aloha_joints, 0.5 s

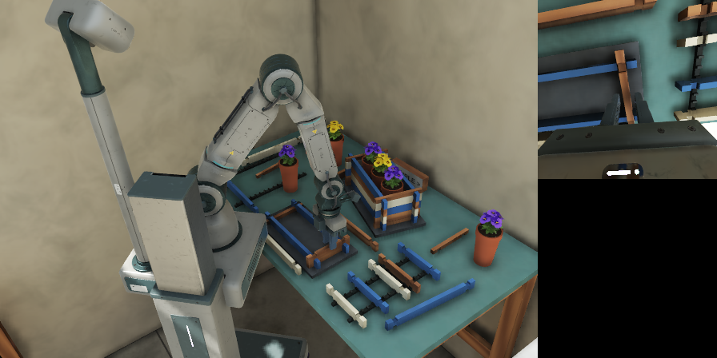R joints 75 32 4 137 -9 12 -16, 166 -322 854, 0 0 -100, -73 -68 0, 24. Torso joints 557. Base. Camera -936 -495 1913, 77 24 -59, 24 -97 -9
[1.309, 0.550, 0.064, 2.383, -0.159, 0.216, -0.274, 0.22, 0.557, 0.000, 0.000, 0.000]

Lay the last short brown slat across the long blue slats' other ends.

[1.323, 0.515, 0.013, 2.269, -0.016, 0.362, -0.111, 0.22, 0.557, 0.000, 0.000, 0.000]
